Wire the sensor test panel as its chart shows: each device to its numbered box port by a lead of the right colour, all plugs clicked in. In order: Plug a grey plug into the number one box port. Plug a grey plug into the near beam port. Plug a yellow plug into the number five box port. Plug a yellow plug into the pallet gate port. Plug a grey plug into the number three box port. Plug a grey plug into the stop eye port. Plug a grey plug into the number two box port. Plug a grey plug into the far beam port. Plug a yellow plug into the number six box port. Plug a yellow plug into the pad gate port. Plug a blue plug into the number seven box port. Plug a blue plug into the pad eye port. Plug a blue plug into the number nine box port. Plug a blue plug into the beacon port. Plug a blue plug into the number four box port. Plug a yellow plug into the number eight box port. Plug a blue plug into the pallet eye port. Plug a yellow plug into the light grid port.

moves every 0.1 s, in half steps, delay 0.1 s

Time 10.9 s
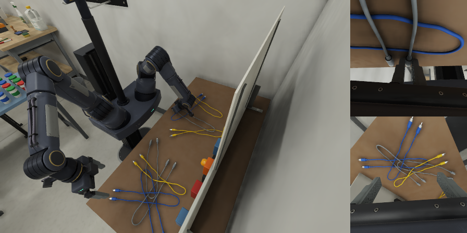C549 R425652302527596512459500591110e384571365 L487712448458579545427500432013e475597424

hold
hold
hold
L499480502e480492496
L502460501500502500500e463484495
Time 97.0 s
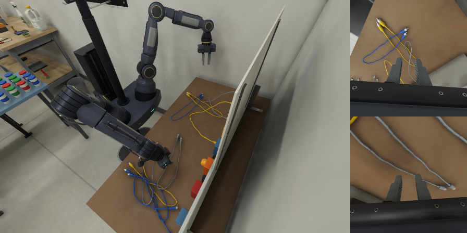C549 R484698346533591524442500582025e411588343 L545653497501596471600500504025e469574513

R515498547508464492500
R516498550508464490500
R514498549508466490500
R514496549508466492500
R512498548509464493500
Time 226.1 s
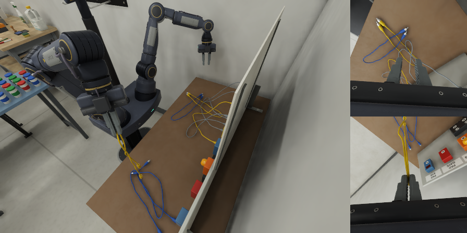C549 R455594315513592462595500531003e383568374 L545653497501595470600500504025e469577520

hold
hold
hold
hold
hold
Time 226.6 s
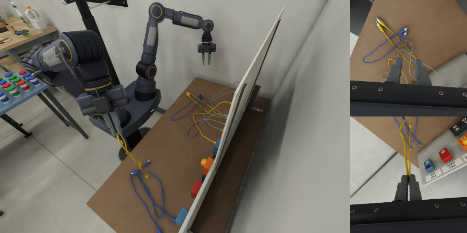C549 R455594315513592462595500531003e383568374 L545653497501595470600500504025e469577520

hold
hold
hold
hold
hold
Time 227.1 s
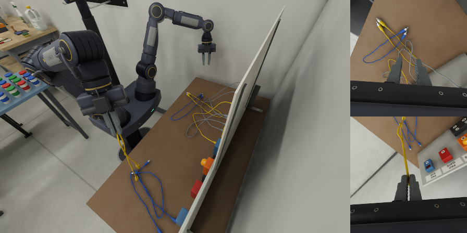C549 R455594315513592462595500531003e383568374 L545653497501595470600500504025e469577520

hold
hold
hold
hold
hold
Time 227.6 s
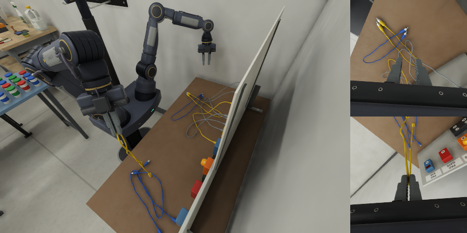C549 R455594315513592462595500531003e383568374 L545653497501595470600500504025e469577520

hold
hold
hold
hold
hold
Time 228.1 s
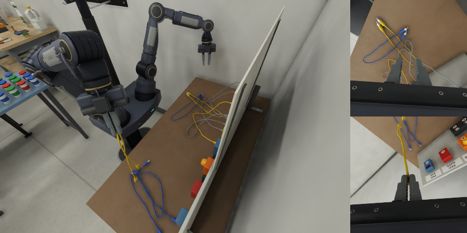C549 R455594315513592462595500531003e383568374 L545653497501595470600500504025e469577520

hold
hold
hold
hold
hold
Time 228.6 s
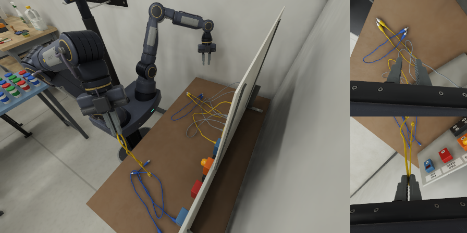C549 R455594315513592462595500531003e383568374 L545653497501595470600500504025e469577520

hold
hold
hold
hold
hold
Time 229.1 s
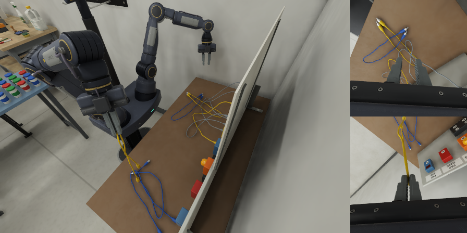C549 R455594315513592462595500531003e383568374 L545653497501595470600500504025e469577520

hold
hold
hold
hold
hold
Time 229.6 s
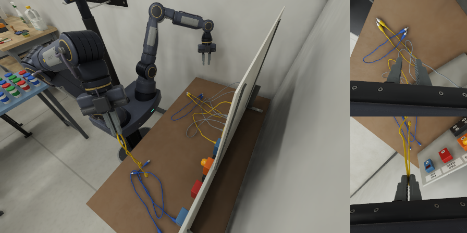C549 R455594315513592462595500531003e383568374 L545653497501595470600500504025e469577520

hold
hold
hold
hold
hold
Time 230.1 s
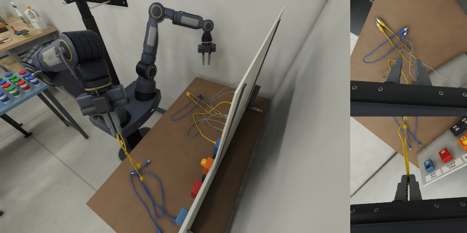C549 R455594315513592462595500531003e383568374 L545653497501595470600500504025e469577520

hold
hold
hold
hold
hold
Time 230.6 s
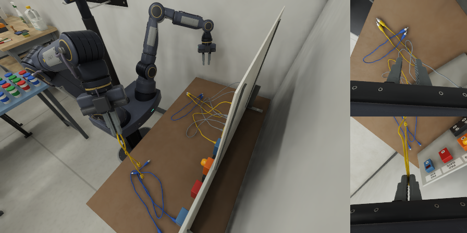C549 R455594315513592462595500531003e383568374 L545653497501595470600500504025e469577520

hold
hold
hold
hold
hold
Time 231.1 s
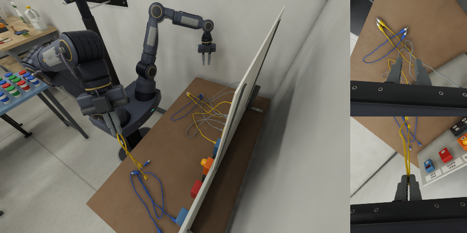C549 R455594315513592462595500531003e383568374 L545653497501595470600500504025e469577520

hold
hold
hold
hold
hold
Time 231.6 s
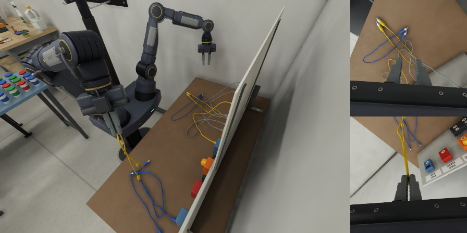C549 R455594315513592462595500531003e383568374 L545653497501595470600500504025e469577520

hold
hold
hold
hold
hold
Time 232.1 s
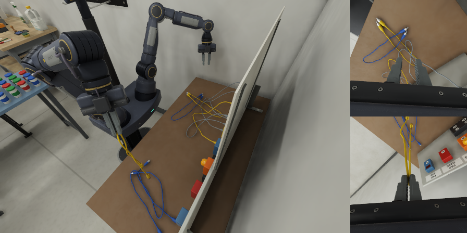C549 R455594315513592462595500531003e383568374 L545653497501595470600500504025e469577520

hold
hold
hold
hold
hold
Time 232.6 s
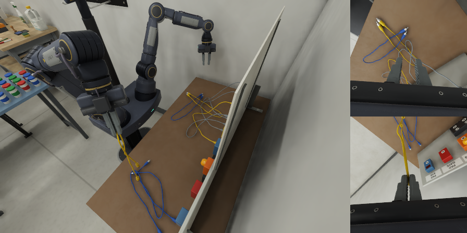C549 R455594315513592462595500531003e383568374 L545653497501595470600500504025e469577520

hold
hold
hold
hold
hold
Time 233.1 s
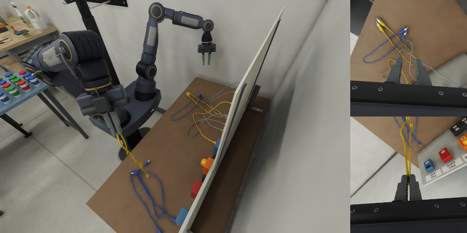C549 R455594315513592462595500531003e383568374 L545653497501595470600500504025e469577520

hold
hold
hold
hold
hold
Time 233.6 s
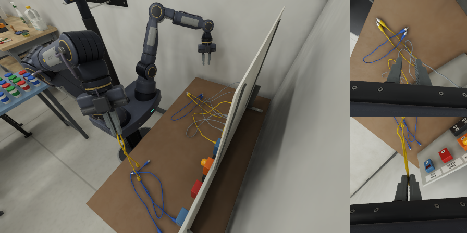C549 R455594315513592462595500531003e383568374 L545653497501595470600500504025e469577520

hold
hold
hold
hold
hold
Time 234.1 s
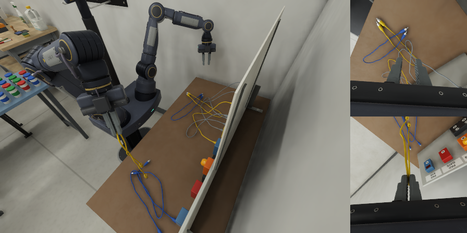C549 R455594315513592462595500531003e383568374 L545653497501595470600500504025e469577520

hold
hold
hold
hold
R499502502500496500500
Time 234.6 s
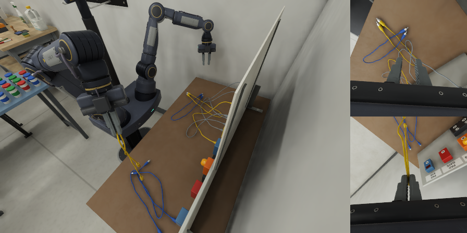C549 R455594315513592462595500531003e383568374 L545653497501595470600500504025e469577520

R504506502500490500500
R509508504500482500500
R512512507502476501500
R518516508502470501500
R520518508502466501500
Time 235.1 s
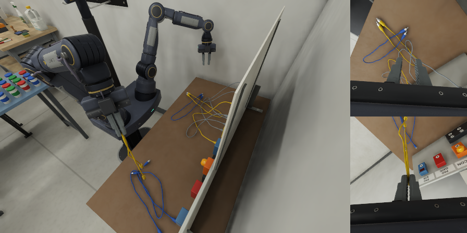C549 R459598317520592466586500552003e383568373 L545653497501595470600500504025e469577520

R521518511502464501500
R521518511503464499500
R522520509502464501500
R522522509500464500500
R523520512500464500500e511498505
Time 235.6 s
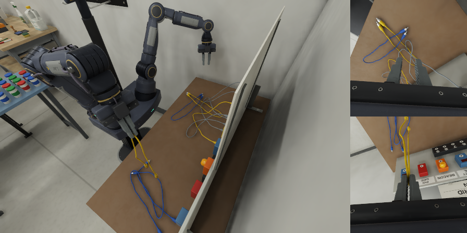C549 R466604319529593476563500578003e384568373 L546653497501595470600500504025e469577520

R521518511502464501500
R521520511501462503500
R520520510501464503500
R521520513500462500500
R521520511500462500500
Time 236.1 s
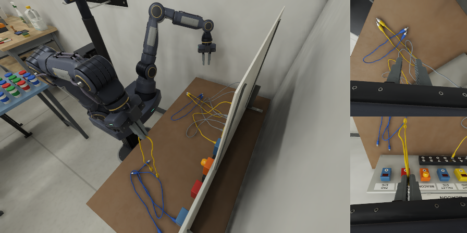C549 R472609322534593487535500594003e388567373 L545653497501595470600500504025e469577520

R520520510501464503500
R520522510501464503500
R517528511500470500500
R512534512500476500500
R505534515500486500500
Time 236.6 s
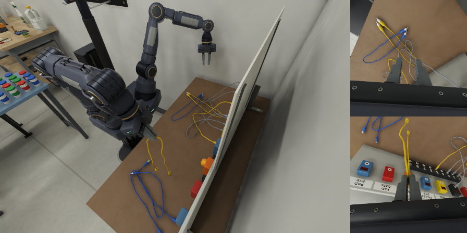C549 R478618325534594499504500600003e394568371 L545653497501595470600500504025e469577520

R501534520
R497522523
R495512522
R497508518
R499508519
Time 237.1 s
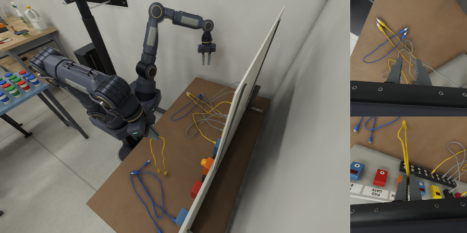C549 R478623330535594499503500600003e391568372 L545653497501595470600500504025e469577520

R498506521
R498508525
R498508532
R497510538
R499508545
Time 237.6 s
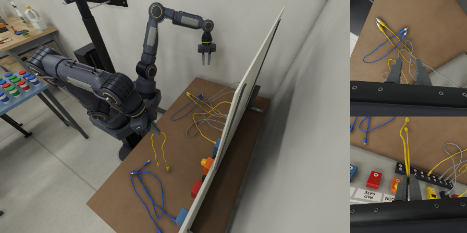C549 R478625338535594499503500600003e387568373 L545653497501595470600500504025e469577520

R499508549
R500508552
R498508551
R499510556
R499512556
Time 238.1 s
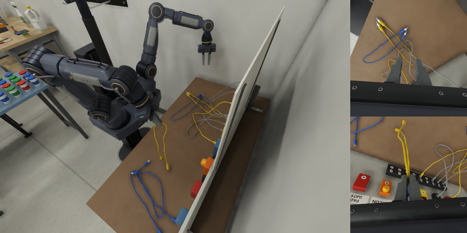C549 R479629354535594499503500600003e383568374 L545653497501595470600500504025e469577520

R498516562
R498522566501500503500
R500528574
R500532574
R498538577
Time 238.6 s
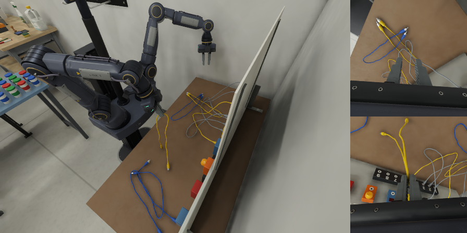C549 R479635371533594499503500600003e382567374 L546653497501595470600500504025e469577520

R498544577501500503500
R500556578500500504500
R500564578500500504500
R500570578500498504500
R498574577502498505500e555492536
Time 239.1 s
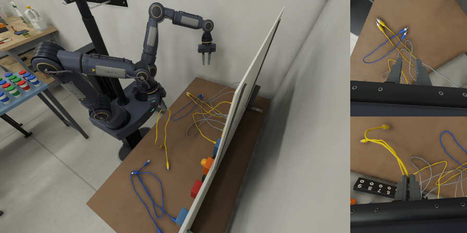C549 R480651393530595498503501600003e392566378 L546653497501595470600500504025e469577520

R499578571502500505500e560494542
R498582568500500504500
R498586562500500506500
R498588558501500507500
R499590554502500505500
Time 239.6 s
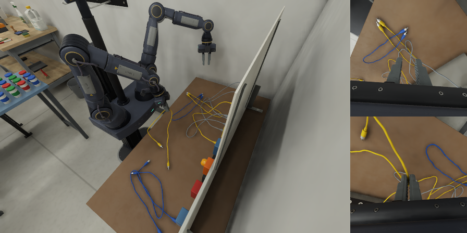C549 R481678413523597499503501600003e411566391 L546653497501595470600500504025e469576520

R499592549502500505500
R498594540501500507500
R497594533501500507500
R497584527500500506500
R498574521500500504500
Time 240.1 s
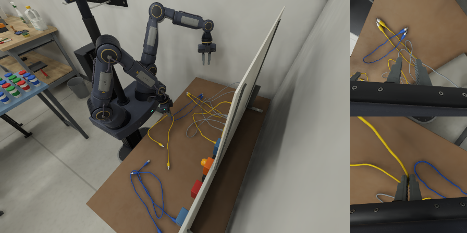C549 R481701422517599499503501600003e433576407 L546653497501595470600500504025e469576520

R498556514501500503500
R497544507501498503500
R498534506501500503500
R498526504501500503500
R499512502
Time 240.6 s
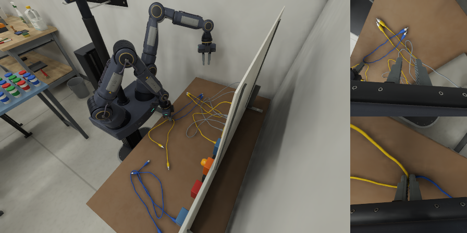C549 R481713425514599500503500600003e443584412 L546653497501595470600500504025e469576520

R498502499
hold
hold
hold
hold
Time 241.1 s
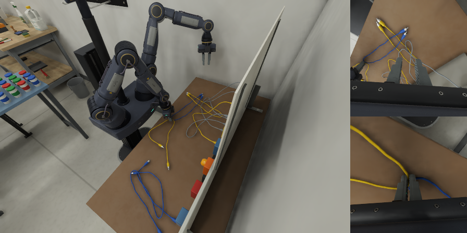C549 R481713425514599500503500600003e443584412 L545653497501595470600500504025e469576520

hold
hold
R498502499498500499521
hold
hold
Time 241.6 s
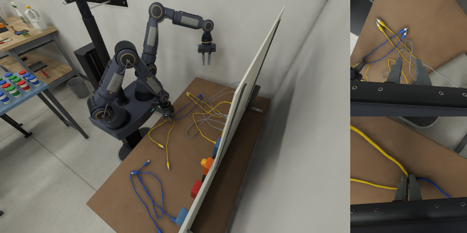C549 R481713425515599499503500600003e443584413 L545653497501595470600500504025e469576520

hold
hold
hold
R496494500
R497476501
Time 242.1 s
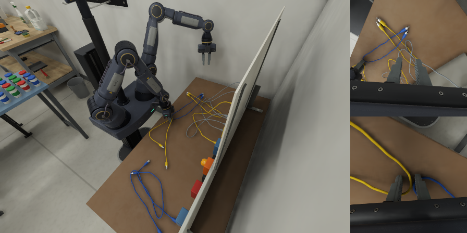C549 R481712425514599499503500600024e443583413 L546653497501595470600500504025e469576520

R499454497500502500500
R498432490500504500500
R497432477500510496500
R499456454498522490500
R501482435496532488500
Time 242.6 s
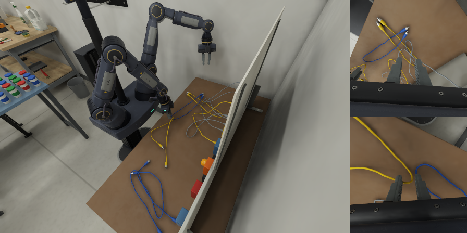C549 R481699420518598497512501599024e431575407 L545653497501595470600500504025e469576520

R500494426497534486500
R500496426497534486500
R499496428496534488500
R498496426495536487500
R498498426492536488500
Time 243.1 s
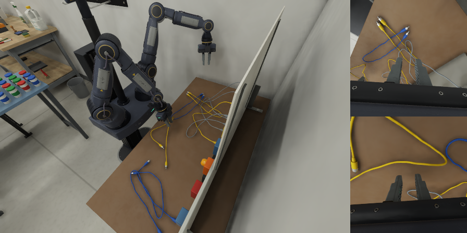C549 R482698397528595485547500588024e428573410 L546653497501595470600500504025e469576520

R498498428492534488500
R498498426492534488500
R497496423490534487500
R496496425489534489500
R496496427489536491500
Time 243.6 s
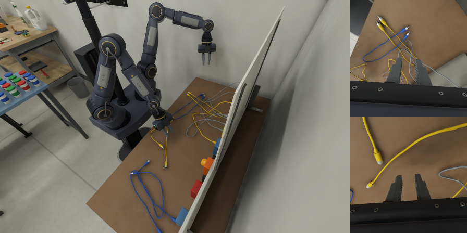C549 R481697377529590467573500568024e431576418 L545653497501595470600500504025e469576520

R496496425489536491500
R496496427489534491500
R495498424488534493500
R495498424488534493500
R492496425488534493500
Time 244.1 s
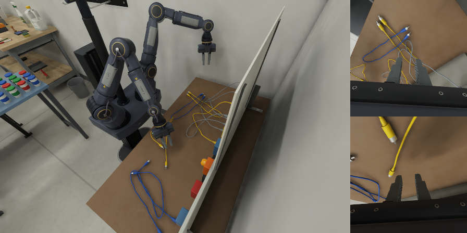C549 R481697356522583449592500540024e439584424 L546653497501595470600500504025e469576520

R493496428487534495500
R493498432486532496500
R493504443488526497500
R494516463493518497500
R495518481496510498500
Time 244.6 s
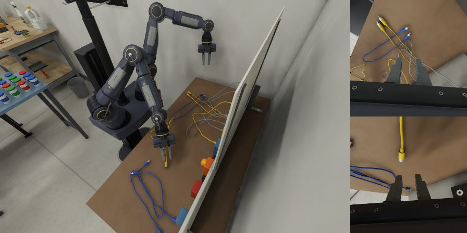C549 R480698342511578438598500518024e450595427 L546653497501595470600500504025e469576520

R497510492
hold
hold
hold
hold
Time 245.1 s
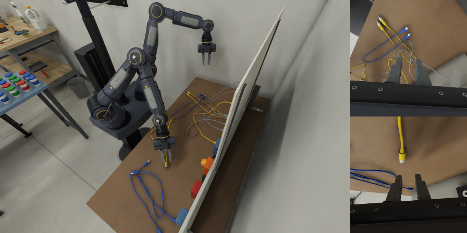C549 R480700341510577437599500516024e451597427 L545653497501595470600500504025e469576520

hold
hold
hold
hold
hold
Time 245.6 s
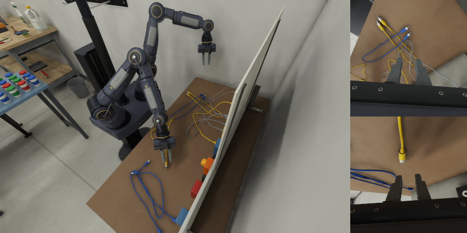C549 R480700341510577437599500516024e451597427 L546653497501595470600500504025e469576520

hold
hold
hold
hold
R494504500500504500500
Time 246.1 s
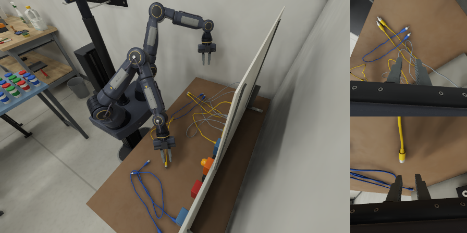C549 R479700341510577437599500516024e451597427 L546653497501595470600500504025e469576520

R490510502500510500500
R487516505498516499500
R486522507499520497500
R487530505501516498500
R490536502500510500500
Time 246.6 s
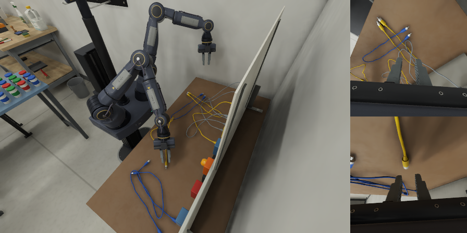C549 R477705343502577436600500502024e454604430 L546653497501595470600500504025e469576520

R494534500
R496528500500502500500
R498516499
R498510499
hold
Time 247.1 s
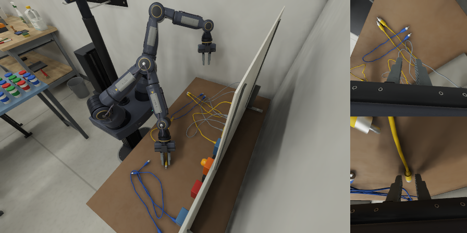C549 R476712343500577436600500500024e458610431 L546653497501595470600500504025e469576520

hold
R498498499500500500476
hold
hold
hold
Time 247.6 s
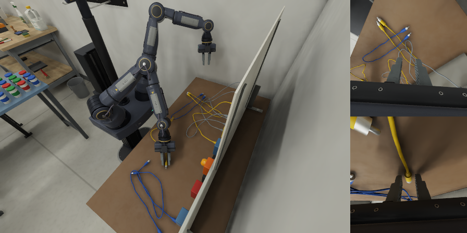C549 R476712343500577436600500500014e458610431 L546653497501595470600500504025e469576520

hold
hold
hold
hold
hold
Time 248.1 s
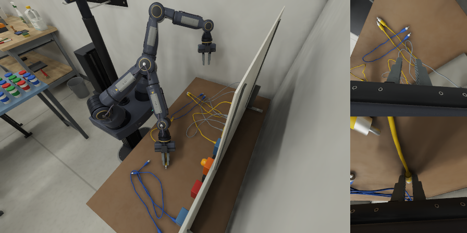C549 R476712343500577436600500500012e458610431 L546653497501595470600500504025e469576520

R500482500
R504462502500496500500
R516450509500488500500
R533446514500478500500
R551458519500470500500
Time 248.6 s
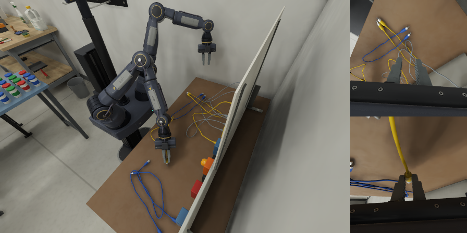C549 R481702345506577436600500509012e452601431 L545653497501595470600500504025e469576520

R558474522500466500500
R561480525500464500500
R559480524501464498500
R559480524501466498500
R559480524500464500500
